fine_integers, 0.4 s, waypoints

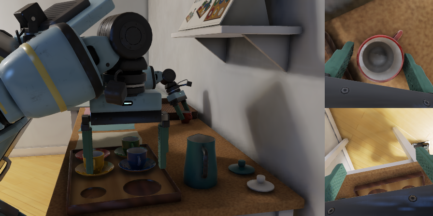R 392 -531 181, 0 0 -100, -100 0 0, 110. L 755 412 35, 37 -29 -88, -62 -78 0, 76. Base. Camera 352 -1037 378, 19 96 -20, 98 -20 0
39180,-53068,18105,22164,-22217,-13,11000,75521,41229,3524,27414,-9535,6862,7611,0,0,0

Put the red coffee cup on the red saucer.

39176,-53061,18109,22165,-22218,-13,11000,75610,41148,3271,27425,-9537,6869,7211,-18,-8,-1
